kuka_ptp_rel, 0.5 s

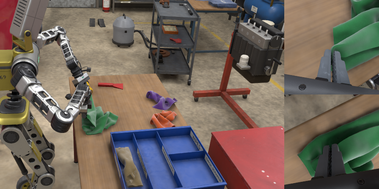R joints 57 51 -74 126 70 -75 -99, 341 -113 87, 5 30 -95, 17 94 31, 3. L joints 87 58 -117 132 37 -46 57, 390 134 91, 45 -35 -82, -62 -79 0, 5. Torso joints 433. Base. Camera 224 -1705 1130, 24 84 -49, 97 -23 7

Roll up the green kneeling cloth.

R: PTP_REL {A1 0.26, A2 2.33, A3 2.30, A4 0.09, A5 3.43, A6 2.50, A7 -2.81}
R: GRIP(0.0)
L: GRIP(6.9)
